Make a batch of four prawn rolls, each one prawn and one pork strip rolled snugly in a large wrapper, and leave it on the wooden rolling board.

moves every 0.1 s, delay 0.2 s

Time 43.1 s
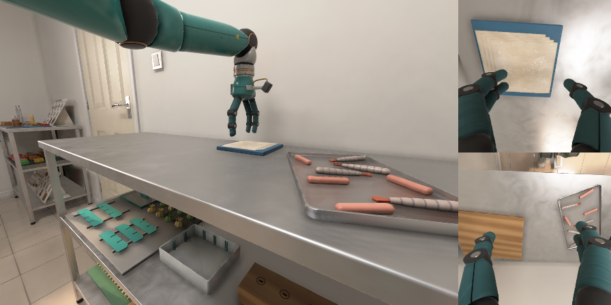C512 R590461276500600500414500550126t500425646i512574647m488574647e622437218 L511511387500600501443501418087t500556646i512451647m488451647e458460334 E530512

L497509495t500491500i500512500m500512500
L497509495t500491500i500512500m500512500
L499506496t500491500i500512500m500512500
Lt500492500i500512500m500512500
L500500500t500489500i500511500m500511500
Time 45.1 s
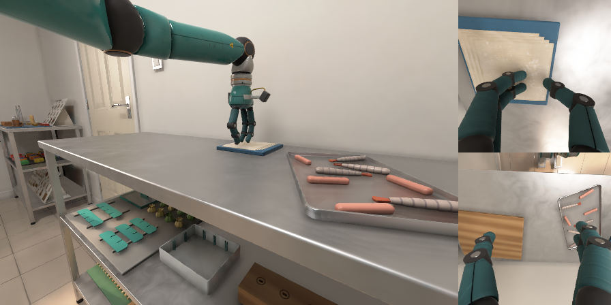C512 R590461276500600500414500550126t500425646i512574647m488574647e622437218 L510517385502600503443503418026t500522645i512479647m488479647e452463335 E530512

L500504501502500499500
L500502501
hold
hold
L500502500
hold
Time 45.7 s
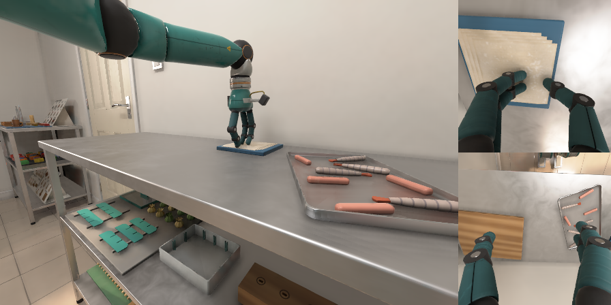C512 R590461276500600500414500550126t500425646i512574647m488574647e622437218 L510519385504600506443507418026t500522645i512479647m488479647e450464335 E530512

L500503500t500500501
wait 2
L501504500
hold
Lt500501501
hold
Lt500502501
hold
L501505500t500502500
L501505501498500501500
L501506501496500503500
Lt500502501
hold
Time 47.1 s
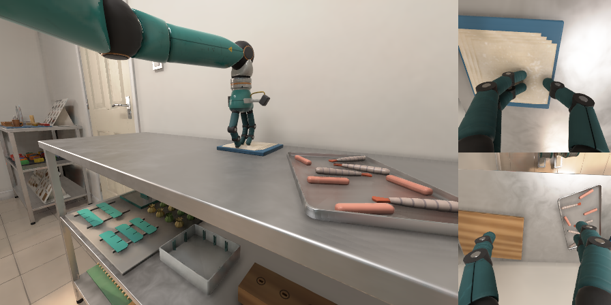C512 R590461276500600500414500550126t500425646i512574647m488574647e622437218 L511519385502600503443503418026t500523645i512480646m488480646e453464335 E530512

Li500498501
Lm500498501
Lt500496500i500503500m500503500
Lt500495500i500504500m500504500
Lt500495500
Lt500495499i500504500m500504500
Lt500498499i500500501m500501500
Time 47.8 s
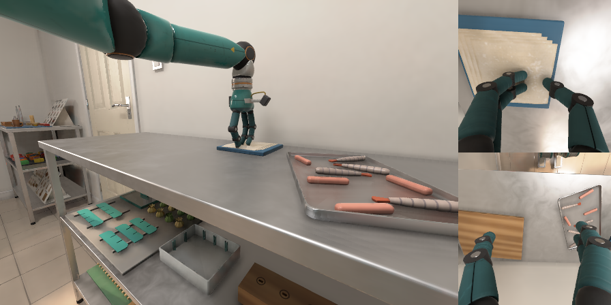C512 R590461276500600500414500550126t500425646i512574647m488574647e622437218 L511519385501600503443503418022t500520646i512481646m488481646e453464335 E530512

Lt500489496i500507498m500508498
L499505499t500481492i500514495m500515495
Lt500478489i500518493m500518493
Lt500486493i500514495m500513495
Lt500514507i500492505m500491505
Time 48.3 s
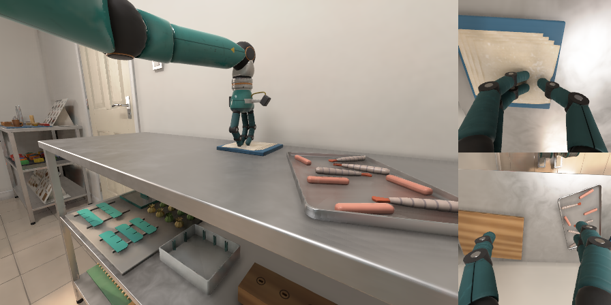C512 R590461276500600500414500550126t500425646i512574647m488574647e622437218 L511520385501600503443503418005t500509642i512486645m488487645e453464335 E530512

Li500489506m500488506
Li500487506m500487506
Lt500509503i500488504m500488504
Lt500507502i500488504m500489504
Lt500507502m500489504
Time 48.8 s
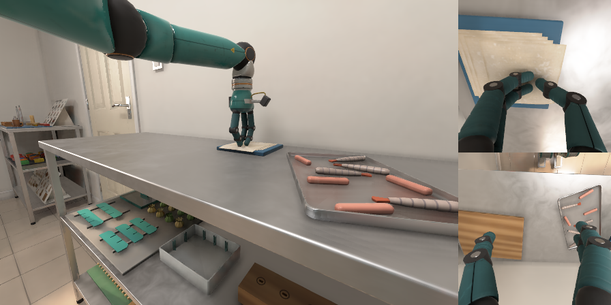C512 R590461276500600500414500550126t500425646i512574647m488574647e622437218 L510519385501600502443502418005t500511644i512489646m488489646e453464335 E530512

Lt500506502i500489504m500489504
Li500489503m500489503
hold
L500504501
L500503501t500500501m500491502
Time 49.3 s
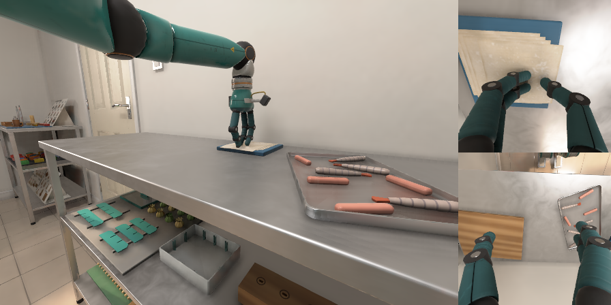C512 R590461276500600500414500550126t500425646i512574647m488574647e622437218 L510519385501600502443502418016t500518646i512485647m488485647e453464335 E530512

L500503500t500498499
L499503499t500497499i500494502
L498503498t500497499i500496502m500496501
L498501498i500497501m500498501
L498497498i500499501
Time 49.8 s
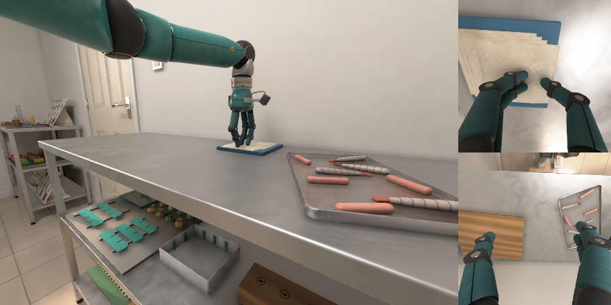C512 R590461276500600500414500550126t500425646i512574647m488574647e622437218 L510519384501600502443503418020t500517646i512481648m488481648e452464335 E530512

L498493499i500501500m500502500
Li500504499m500505499
L500498500i500506498m500506498
Lm500505498
hold
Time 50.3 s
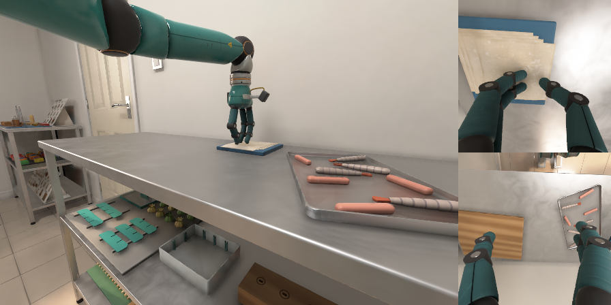C512 R590461276500600500414500550126t500425646i512574647m488574647e622437218 L509517383501600502443502418018t500516646i512481648m488481648e451463335 E530512

hold
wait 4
L498501498502500498500t500504500i500497500m500497500
L496502495505500496500
L495502493506499496500m500497500
L496502492505499496500
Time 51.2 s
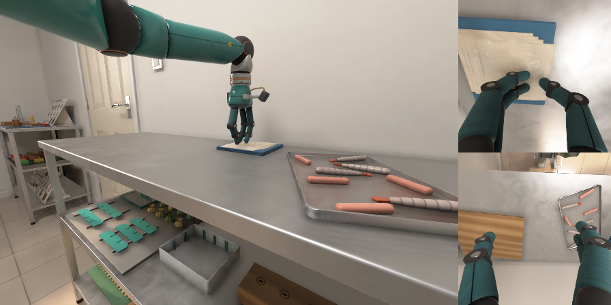C512 R591461276500600500414500550126t500425646i512574647m488574647e622437218 L509517383503600504443505418017t500517646i512484647m488484647e446463335 E530512

L496503493505500496500
L496503494506500495500
L495503494506500495500
L496502494505500496500
L498503497503500498500
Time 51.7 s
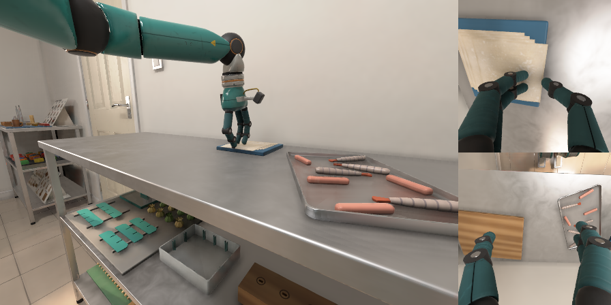C512 R590461276500600500414500550126t500425646i512574647m488574647e622437218 L507518380510598515445518419021t500520646i512482647m488482647e436463334 E530512

L499504500
hold
hold
hold
L500501500
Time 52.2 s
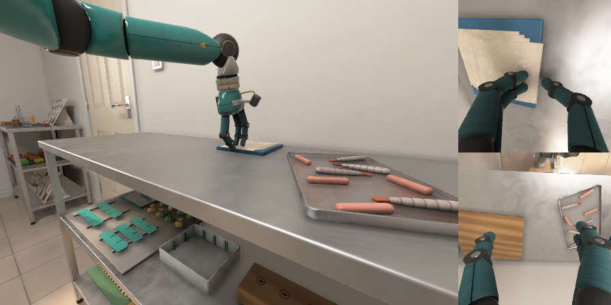C512 R590461276500600500414500550126t500425646i512574647m488574647e622437218 L506520378514597520445524420021t500520646i512482647m488482647e431463333 E530512

L500502500
hold
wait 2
L500501499
hold
L500501500
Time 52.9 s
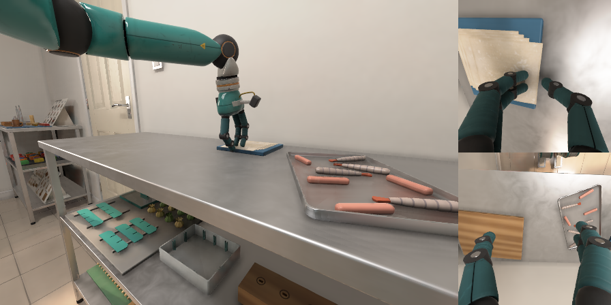C512 R590461276500600500414500550126t500425646i512574647m488574647e622437218 L506520378514597520445524420021t500520646i512482647m488482647e431464333 E530512

Li500500499
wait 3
L500502500
L499502500
L498502498
L498502497500500499500
L497503496501500499500
L497503496501500499500
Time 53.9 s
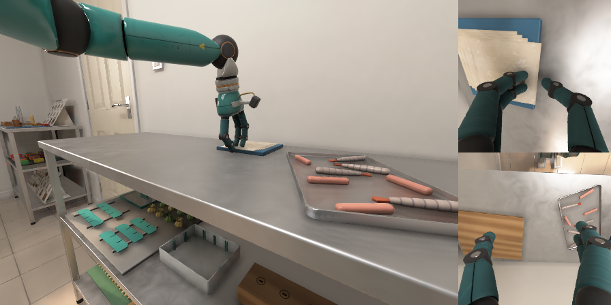C512 R590461276500600500414500550126t500425646i512574647m488574647e622437218 L505521378515597520445525420022t500520646i512481646m488480647e430464333 E530512

L497503496501500499500m500503500
L498503497m500504500
hold
L499502499m500505499
Lm500506499
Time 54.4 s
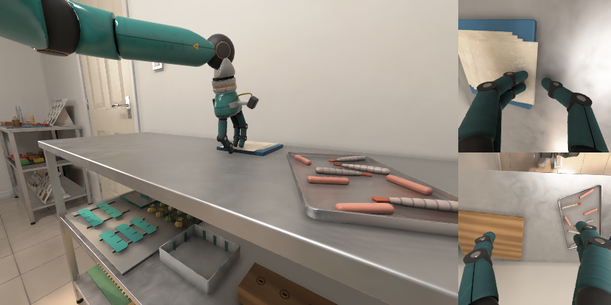C512 R590461276500600500414500550126t500425646i512574647m488574647e622437218 L504521376516596523446528421022t500520646i512481646m488479647e427463332 E530512

Lm500506499
Lm500506499
Lm500506499
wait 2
Lm500505499
L499503499500500500500t500496500i500502501m500504499
L499503500503500499500i500504501m500502500
L499503500505500497500t500499499i500499500
L499504500506500495500t500495498i500504499m500506499
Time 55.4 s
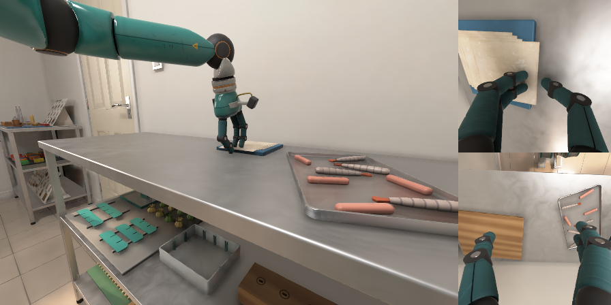C512 R590461276500600500414500550126t500425646i512574647m488574647e622437218 L505521376517595525446530421018t500517646i512482647m488482647e426463332 E530512

L499503500507500495500t500499500i500503500m500503500
Lt500496499i500504499m500504499
L500502500501500499500t500492497i500507498m500508497
Lt500501501i500501500m500502500
Lm500502500
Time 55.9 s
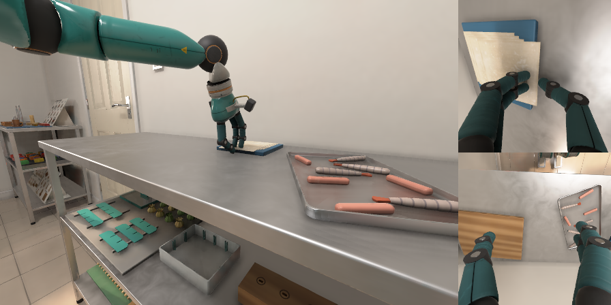C512 R590461276500600500414500550126t500425646i512574647m488574647e622437218 L505521376523591533448541425010t500513644i512486646m488484646e421464330 E530512

Lt500505502m500500501
hold
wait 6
L500501501499500501500t500495500i500504500m500505500
L501501502498500501500
L501501503498500501500i500505500m500505500
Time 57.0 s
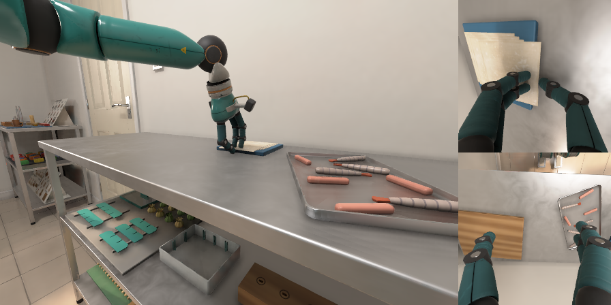C512 R590461276500600500414500550126t500425646i512574647m488574647e622437218 L505521376524591533448541425012t500515645i512486646m488485647e421464330 E530512

L501501502498500502500t500495500i500505500m500505500
L501501502498499502500t500495500i500505500m500505500
L500501502498500502500t500495500i500505500m500506500
L499501501498500501500t500495500i500506500m500506500
Lt500495500i500506499m500507499
